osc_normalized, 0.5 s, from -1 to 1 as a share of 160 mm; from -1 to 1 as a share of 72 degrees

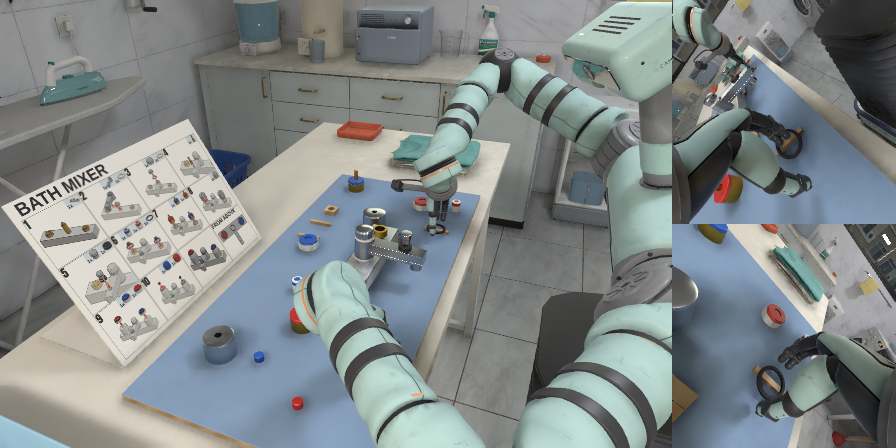R 453 -198 37, 0 0 -100, 0 -100 0, 54, tips 13 6 105, 20 72 105, 5 73 106. L 452 234 38, 0 0 -100, 0 100 0, 52, tips 13 -7 104, 20 -72 106, 6 -72 106. Base. Camera 264 759 587, 36 -79 -50, -92 -40 -3

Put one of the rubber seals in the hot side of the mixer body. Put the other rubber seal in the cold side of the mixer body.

[0.007, 0.000, -0.045, 0.000, 0.000, 0.000, -0.15, 0.001, 0.010, 0.000, 0.000, -0.015, 0.000, 0.000, -0.011, 0.000, -0.002, -0.019, -0.026, 0.000, 0.000, 0.000, -0.29, 0.000, 0.000, 0.000, 0.000, 0.000, 0.000, 0.000, 0.000, 0.000, 0.000, 0.000, 0.000]
